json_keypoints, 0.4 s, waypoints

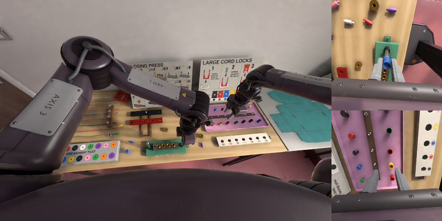R 475 -385 109, 0 0 -100, -100 -5 0, 37. L 325 -102 132, 0 0 -100, -100 -6 0, 19. Base. Head -2 56. Camera 127 -6 690, 55 -1 -83, -3 -100 0
{"right": {"points": [475.1, -385.6, 228.6, 503.1, -383.7, 108.6, 446.5, -386.6, 108.7]}, "left": {"points": [325.3, -102.0, 252.0, 305.9, -103.3, 132.0, 344.4, -101.0, 131.9]}, "base": [0.0, 0.0, 0.000], "head": [-0.028, 0.981]}

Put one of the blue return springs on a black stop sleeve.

{"right": {"points": [475.0, -385.5, 228.6, 503.1, -383.7, 108.6, 446.5, -386.7, 108.7]}, "left": {"points": [325.4, -102.1, 233.1, 315.0, -102.7, 113.1, 335.5, -101.5, 113.0]}, "base": [0.0, -0.1, 0.000], "head": [-0.030, 0.981]}
